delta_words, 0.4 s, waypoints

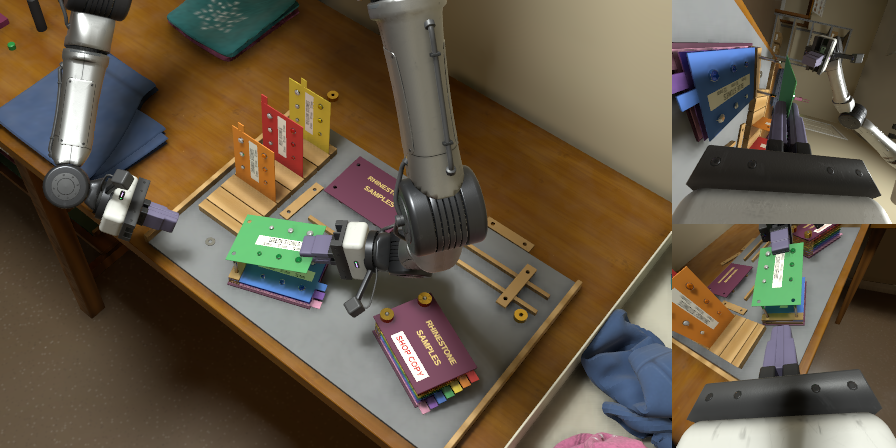R -277 1235 892, 92 37 -14, -15 0 -99, 0. L -42 1256 851, -96 21 20, -20 -98 7, 1. Base. Camera 2185, 0 81 58, 100 0 0

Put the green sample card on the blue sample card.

R tipaway 0 L down 16 near 3 tipright 2 close 1 B500500500
